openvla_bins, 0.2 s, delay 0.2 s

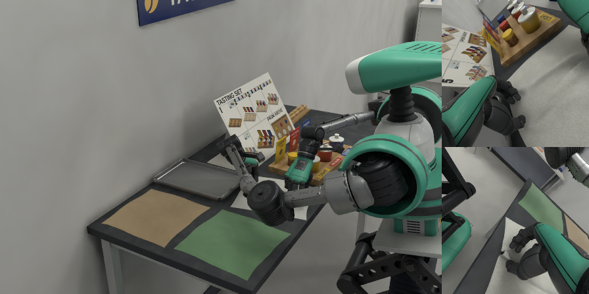R 266 173 1607, 2 90 43, -52 38 -77, 22, tips 15 28 124, 24 66 125, 6 65 125, -10 40 66, -21 39 59. L 99 135 1702, 2 90 43, -52 38 -77, 30, tips 15 -24 124, 23 -69 125, 6 -70 125, -10 -40 66, -21 -39 59. Base. Camera 1676, -3 -91 -42

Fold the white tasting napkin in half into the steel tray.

128 128 128 128 128 128 25 128 130 128 128 125 128 128 126 128 128 128 128 128 128 128 128 128 128 128 128 128 82 128 128 128 127 128 128 128 128 128 128 128 128 128 128 128 128 128 128
